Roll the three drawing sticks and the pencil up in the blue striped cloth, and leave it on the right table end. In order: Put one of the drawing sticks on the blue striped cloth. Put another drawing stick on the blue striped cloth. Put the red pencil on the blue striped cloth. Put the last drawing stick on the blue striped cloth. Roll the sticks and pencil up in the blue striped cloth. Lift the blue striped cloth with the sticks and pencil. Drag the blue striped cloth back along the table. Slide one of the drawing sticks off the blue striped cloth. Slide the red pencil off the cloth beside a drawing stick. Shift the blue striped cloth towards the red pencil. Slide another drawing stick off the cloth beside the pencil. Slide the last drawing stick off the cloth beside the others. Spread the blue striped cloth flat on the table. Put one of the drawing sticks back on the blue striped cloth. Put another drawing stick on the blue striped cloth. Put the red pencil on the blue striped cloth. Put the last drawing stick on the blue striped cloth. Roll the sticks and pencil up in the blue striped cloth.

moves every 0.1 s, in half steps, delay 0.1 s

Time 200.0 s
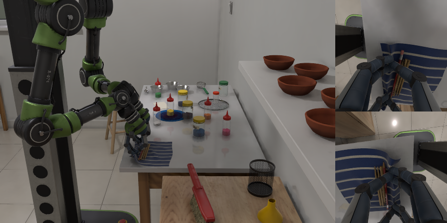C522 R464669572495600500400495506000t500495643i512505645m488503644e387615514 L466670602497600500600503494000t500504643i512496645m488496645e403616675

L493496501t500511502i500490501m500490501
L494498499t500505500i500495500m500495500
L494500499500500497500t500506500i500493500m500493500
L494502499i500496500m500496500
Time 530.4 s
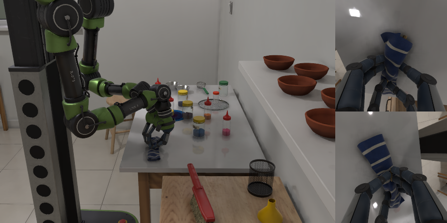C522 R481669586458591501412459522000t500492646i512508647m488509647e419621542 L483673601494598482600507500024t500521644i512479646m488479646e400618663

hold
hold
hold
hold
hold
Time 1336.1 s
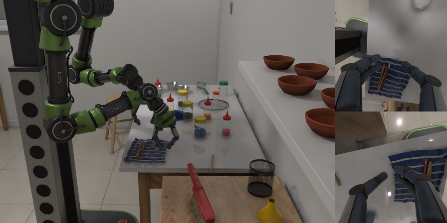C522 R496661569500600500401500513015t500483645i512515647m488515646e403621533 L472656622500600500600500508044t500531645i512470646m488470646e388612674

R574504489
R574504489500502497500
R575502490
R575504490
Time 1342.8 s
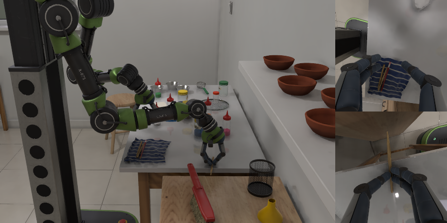C522 R542673558500600499401500516000t500491645i512507646m488507646e440617543 L472656622500600500600500508044t500531645i512470646m488470646e388612674

hold
R497500500i500499500
Rt500501500m500499500
Rt500499500i500501500m500501500
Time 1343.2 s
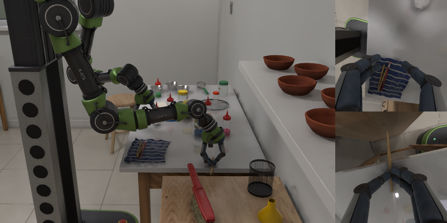C522 R542673558500600499401500516000t500491645i512508646m488507646e440617543 L472656622500600500600500508044t500531645i512470646m488470646e388612674

R497502497t500498500i500502500m500502500
Rt500496500i500504500m500504500
Rt500495500i500505500m500505500
R497500500t500494500i500505500m500507500
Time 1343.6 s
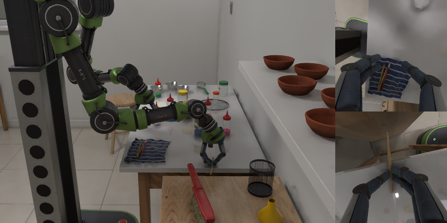C522 R542673557500600499401500516004t500489645i512510646m488509646e440617543 L472656622500600500600500508044t500531645i512470646m488470646e388612674

Rt500493500m500507500
Rt500494501m500506501
R499500496m500505501
R497500490t500499501i500502501m500502501
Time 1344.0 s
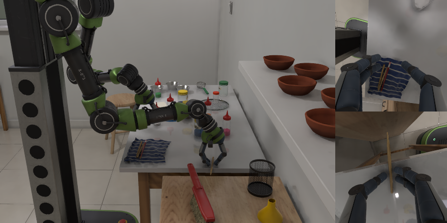C522 R542673557500600499401500516015t500483645i512514646m488515646e440617543 L472656622500600500600500508044t500531645i512470646m488470646e388612674

R496500485t500502500i500499500m500499500
R495502484t500506498i500496499m500495499
R496502483t500507497i500495498m500494498
R495500484t500504499i500497499
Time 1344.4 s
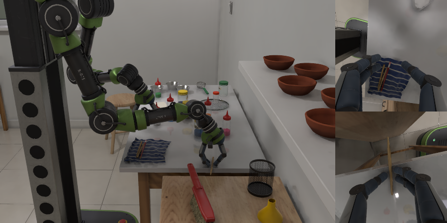C522 R541673555500600499401500516011t500486644i512512646m488514646e439617543 L472656622500600500600500508044t500531645i512470646m488470646e388612674

R496498485t500497502i500504501m500502501
R496498485
R496498485i500504501
R496500485t500497501
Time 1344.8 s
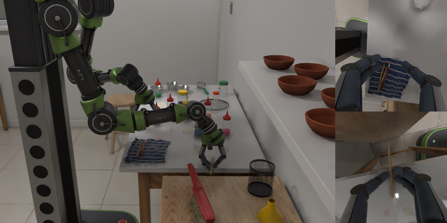C522 R541673553500600499401500516012t500486645i512514646m488514646e438618542 L472656622500600500600500508044t500531645i512470646m488470646e388612674

R496500485
R496500485
R495500484
R495500484t500498500
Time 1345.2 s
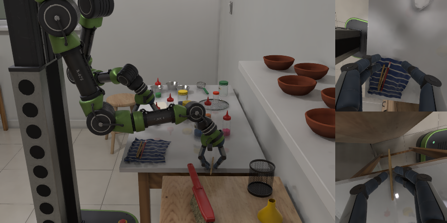C522 R540673550500600499401500516014t500484646i512515646m488514646e437618541 L472656622500600500600500508044t500531645i512470646m488470646e388612674

R496500485t500500499
R496500485t500501500
R496498485
R496498485
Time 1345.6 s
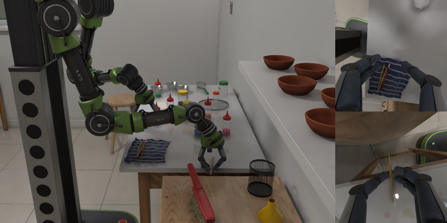C522 R540673548500600499401500516014t500484645i512515646m488514646e437618541 L472656622500600500600500508044t500531645i512470646m488470646e388612674

R497500490m500501500
R496504493
R499506496
R497506497
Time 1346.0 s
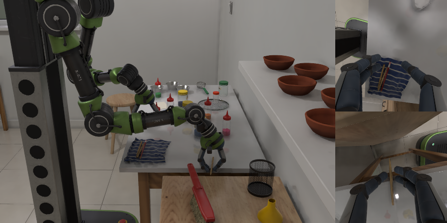C522 R539674546500600499401500516014t500484646i512515646m488515646e436618540 L472656622500600500600500508044t500531645i512470646m488470646e388612674

R499504498
hold
hold
hold
Rt500506500i500495500m500496500
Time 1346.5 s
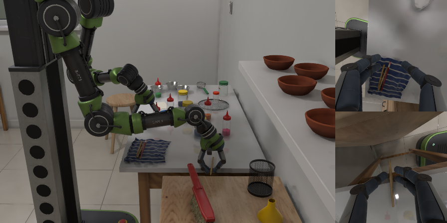C522 R539674546500600499401500516014t500484646i512515646m488515646e436618540 L472656622500600500600500508044t500531645i512470646m488470646e388612674

hold
Rt500506500i500495500m500495500
Rt500506500i500495500m500495500
Rt500501500i500495500m500495500
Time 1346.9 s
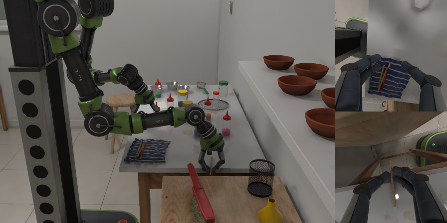C522 R539674546500600499401500516005t500489646i512511647m488512647e436618540 L472656622500600500600500508044t500531645i512470646m488470646e388612674

Rt500504498i500498499m500498499
Rt500506497i500496498m500497498
hold
Rt500508497i500495498m500495498
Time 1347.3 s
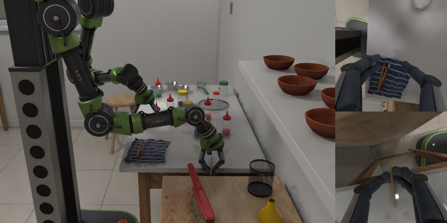C522 R539674546500600499401500516003t500490646i512510647m488511647e436618540 L472656622500600500600500508044t500531645i512470646m488470646e388612674

hold
hold
R498496501
R498494501
